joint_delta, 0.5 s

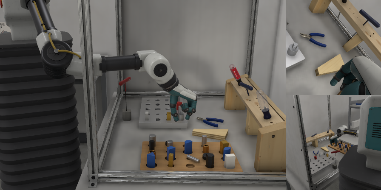R joints 5 42 84 48 -55 -9, 463 -487 872, 0 1 -100, 100 7 0, 15, tips 15 26 124, 15 68 126, 6 44 74, -10 41 66, -21 40 59. Torso joints 439. Base. Camera 0 -1470 1315, 29 90 -32, 95 -31 -1

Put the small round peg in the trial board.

R573466398354514669499t500500500i500500500m500500500r500500499l500500500 B500500500
